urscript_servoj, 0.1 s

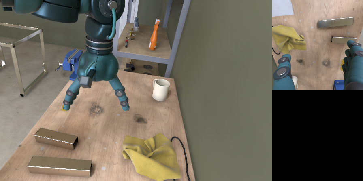R joints 48 19 82 0 79 -138, 385 -404 250, 0 0 -100, 0 100 0, 126, tips 0 -76 145, 35 74 147, 12 74 147, -12 74 147, -35 74 147. Camera 10 -494 552, 83 -1 -56, 7 -99 13
servoj([0.8358, 0.3303, 1.4246, -0.0021, 1.3867, -2.4045])
rq_move(0)
set_thumb([0.000, -0.076, 0.145])
set_index([0.035, 0.074, 0.147])
set_middle([0.012, 0.074, 0.147])
set_ring([-0.012, 0.074, 0.147])
set_little([-0.035, 0.074, 0.147])

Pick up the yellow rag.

sync()
